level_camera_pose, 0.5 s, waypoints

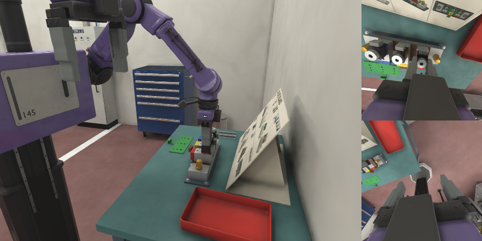R -138 43 369, 0 100 0, -47 0 -88, 94. L 88 342 709, 0 100 0, -30 0 -95, 25. Base. Camera 468, -1 35 94, 100 2 0
R465511342500600500453500412094 L522586427500600500470500405025 B500500500

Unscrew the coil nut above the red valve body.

L522584427500600500470500405019
